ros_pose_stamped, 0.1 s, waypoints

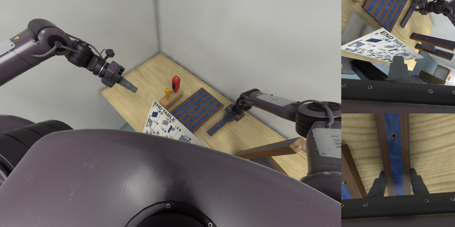R 536 -306 24, 0 0 -100, -62 -79 0, 43. L 374 249 387, 0 -74 -68, 0 -68 74, 0. Base. Camera 115 17 790, 42 11 -90, 25 -97 0
right_pose: {position: {x: 0.5362, y: -0.3059, z: 0.0242}, orientation: {x: 0.945, y: -0.327, z: 0.001, w: 0.001}}
right_gripper: {position: 0.0435}
left_pose: {position: {x: 0.3740, y: 0.2492, z: 0.3872}, orientation: {x: 0.916, y: 0.002, z: 0.001, w: 0.401}}
left_gripper: {position: 0.0000}
base: {forward: 0.0000, left: 0.0000, turn_left: 0.000}

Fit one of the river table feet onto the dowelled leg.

right_pose: {position: {x: 0.5312, y: -0.2866, z: 0.1142}, orientation: {x: 0.951, y: -0.303, z: -0.014, w: -0.060}}
right_gripper: {position: 0.0336}
left_pose: {position: {x: 0.4425, y: 0.1844, z: 0.3872}, orientation: {x: 0.844, y: 0.004, z: 0.002, w: 0.536}}
left_gripper: {position: 0.0462}
base: {forward: -0.0002, left: 0.0003, turn_left: 0.001}
